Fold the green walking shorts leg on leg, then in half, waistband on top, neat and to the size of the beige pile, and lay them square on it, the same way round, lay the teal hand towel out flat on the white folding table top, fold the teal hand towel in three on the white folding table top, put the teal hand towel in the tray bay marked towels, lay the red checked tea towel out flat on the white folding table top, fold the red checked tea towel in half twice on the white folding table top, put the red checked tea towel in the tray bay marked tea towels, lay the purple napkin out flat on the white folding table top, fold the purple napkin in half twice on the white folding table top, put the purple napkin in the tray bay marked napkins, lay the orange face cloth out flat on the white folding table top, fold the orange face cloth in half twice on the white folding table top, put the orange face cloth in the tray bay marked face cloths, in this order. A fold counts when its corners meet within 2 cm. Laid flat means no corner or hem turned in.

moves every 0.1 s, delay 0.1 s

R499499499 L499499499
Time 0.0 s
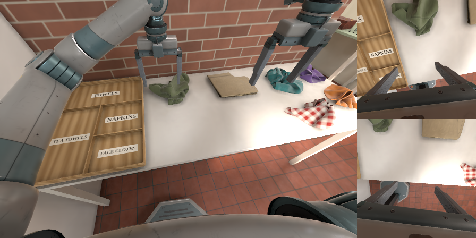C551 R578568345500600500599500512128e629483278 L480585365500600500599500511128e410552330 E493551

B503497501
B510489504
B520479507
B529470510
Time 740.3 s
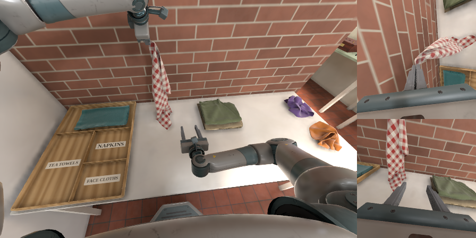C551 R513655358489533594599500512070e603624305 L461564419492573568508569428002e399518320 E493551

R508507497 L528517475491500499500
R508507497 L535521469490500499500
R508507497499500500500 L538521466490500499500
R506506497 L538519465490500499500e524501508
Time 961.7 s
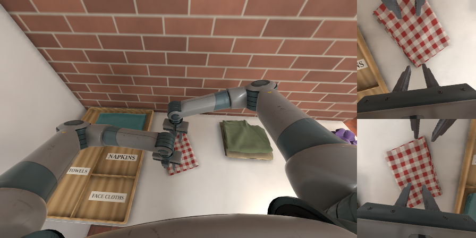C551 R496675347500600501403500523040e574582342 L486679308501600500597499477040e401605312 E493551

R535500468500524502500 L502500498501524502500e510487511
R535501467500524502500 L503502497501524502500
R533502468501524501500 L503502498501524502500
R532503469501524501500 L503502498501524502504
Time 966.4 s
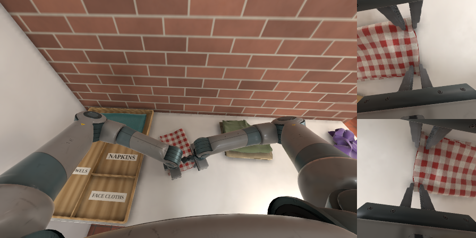C551 R521695319497600509469490595020e605606320 L489695309497600509530509405020e413600320 E493551

R500507502 L497503503
R499507503499500499493 L497503504500500500493
R499507503 L497503504
R499506503499500500494
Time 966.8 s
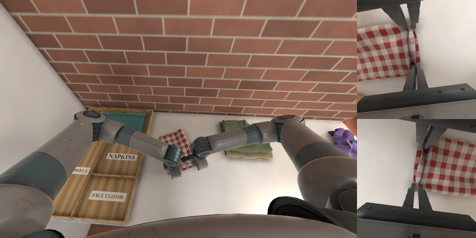C551 R521694320497600509470491595013e604605322 L489695310497600509530509405006e413600321 E493551

R499506503499500500494 L497503503
R499507503500500500494
R499506502500500499495
R499507502500500499495 L497503502
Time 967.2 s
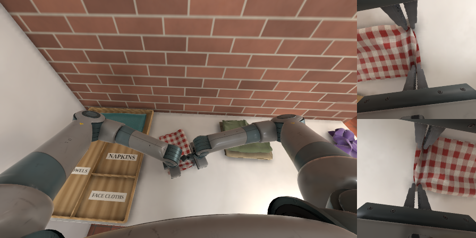C551 R521694321497600508470491595009e604605322 L489695310497600508530509405006e412600321 E493551

R500507501500500499495
R500506500500500500495
R500507500
hold
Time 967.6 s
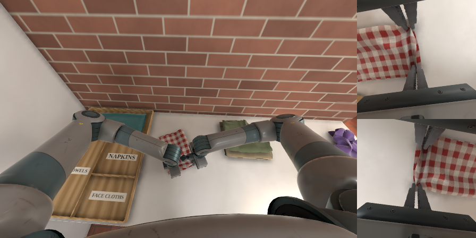C551 R521694321497600509469491595009e604605322 L489695310497600508530509405006e412600321 E493551

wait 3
R500503500 L498499501
R499498500 L498495501
R499493501501500500500 L498489501501499500500
R499488501502500500500 L498483501502499501495e500488506
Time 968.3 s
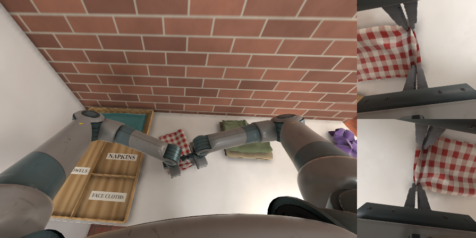C551 R521694321497600509470491595007e604605322 L489694310497600508530509405005e412599321 E493551

R499484501503500501500 L498479502503500501500
R498481502 L498478503503500501500
R498480503503500501500 L498482503503500501500
R497483503 L498486503
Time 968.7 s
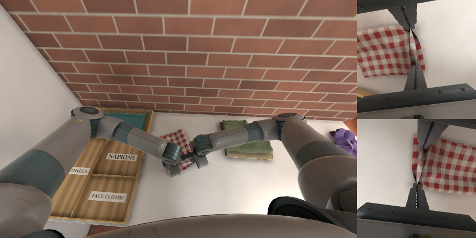C551 R521689321496599511470488595003e605603321 L488689310497599511530511405003e412596321 E493551

R498490501502500500490 L498491502502500501500
hold
R499498499 L499498499
hold
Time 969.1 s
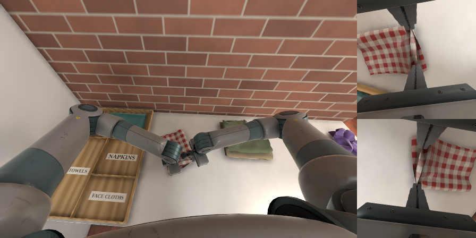C551 R520685322496599513470486594003e605602322 L488685312496599513530514406003e412594322 E493551

hold
hold
hold
R500504499499500500500 L499505500499500500500
R500508499 L499511501
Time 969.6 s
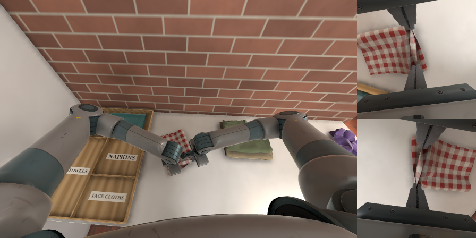C551 R520685322496599513470486594003e605602322 L488685312496599513530514406003e413594323 E493551

R501514499498500499500 L498517501498500499500
R501516498497500499500 L498520501497500499514
R500516499 L498519500496500498505
R500513500 L499515499495500498506
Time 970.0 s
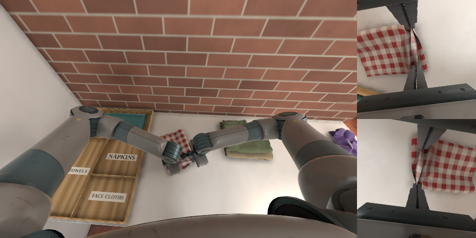C551 R520690322496599511470489595003e604603322 L488690312496599510530511405017e412597321 E493551

R499509500 L500509494496500498500
L502504489497500499516
R500503499 L503500485
L504499485499500500506
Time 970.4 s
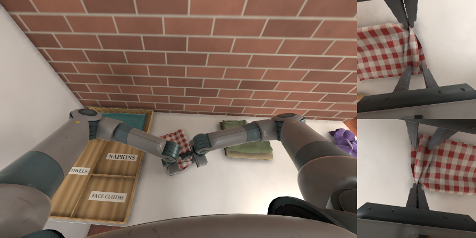C551 R520692322496599510470489595003e604604321 L488694311498600506531507405039e411598320 E493551

L503501488
L502503492
L500506496
L500507497
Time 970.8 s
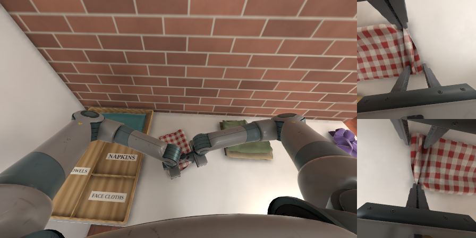C551 R520692323496599510470489595003e604604321 L489694307498600506531506405045e412600320 E493551

Le501500500
hold
hold
hold
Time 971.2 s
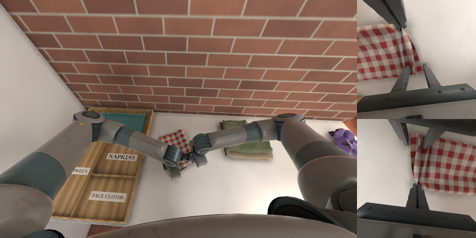C551 R520692323496599510470489595003e604604322 L489695307497600506531507405045e413600320 E493551

hold
L499503500500500499494
L498503501500500499488
L498504502501500500500
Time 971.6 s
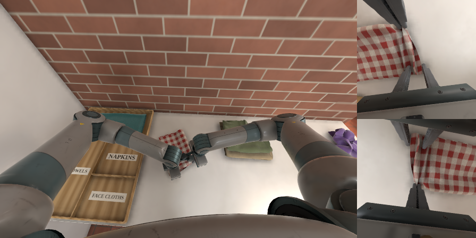C551 R520692323496599510470489595003e604604322 L489695308497600507531507405034e413600320 E493551

L498504503501500500494
L497504504
L497504504501500500493
L496504505
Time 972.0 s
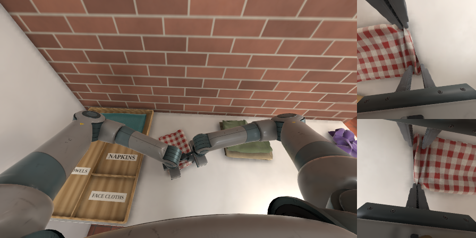C551 R520692323496599510470489595003e604604322 L489695309497600508531509405023e413600320 E493551

L496504504501500501500
hold
hold
hold
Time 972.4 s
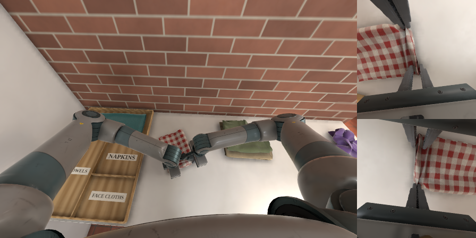C551 R520692323496599510470489595003e604604322 L488695310497600509531510405022e412600320 E493551

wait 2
L497504501501500500494
L497504502500500500490
L496504503
L497505504500500500493
L496505504
